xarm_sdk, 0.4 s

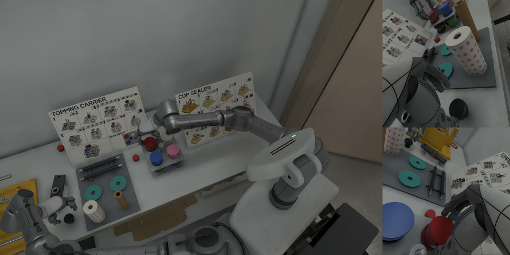R 673 76 125, 0 1 -100, 57 82 1, 57, tips 12 11 134, 26 84 136, 7 85 136, -10 44 67. L 631 543 74, 0 0 -100, -26 96 0, 58, tips 13 -14 134, 26 -88 135, 7 -88 136, -11 -43 71. Base. Camera 2 367 1203, 45 -37 -81, -65 -76 -1
right.set_servo_cartesian([672.9, 76.3, 124.8, 179.4, -0.1, 145.2])
right.set_gripper_position(468)
right.move_thumb(12.1, 11.5, 134.3)
right.move_index(26.1, 84.4, 135.7)
right.move_middle(6.9, 85.1, 135.6)
right.move_ring(-10.4, 44.4, 67.2)
left.set_servo_cartesian([630.6, 543.4, 74.0, -179.8, 0.1, -164.7])
left.set_gripper_position(474)
left.move_thumb(12.6, -14.0, 133.9)
left.move_index(25.8, -88.0, 135.1)
left.move_middle(7.0, -87.9, 135.5)
left.move_ring(-10.6, -43.5, 71.2)
base.move(0.0, 0.0, 0.0)

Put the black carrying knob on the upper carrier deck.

right.set_servo_cartesian([672.9, 77.0, 134.6, 179.4, -0.1, 145.2])
right.set_gripper_position(590)
right.move_thumb(11.1, 5.1, 134.4)
right.move_index(26.1, 94.0, 135.7)
right.move_middle(6.9, 93.8, 135.6)
right.move_ring(-10.4, 43.4, 70.2)
left.set_servo_cartesian([630.6, 543.5, 74.0, -179.8, 0.1, -164.7])
left.set_gripper_position(477)
left.move_thumb(12.8, -14.2, 133.9)
left.move_index(25.8, -88.1, 135.1)
left.move_middle(6.2, -87.6, 135.5)
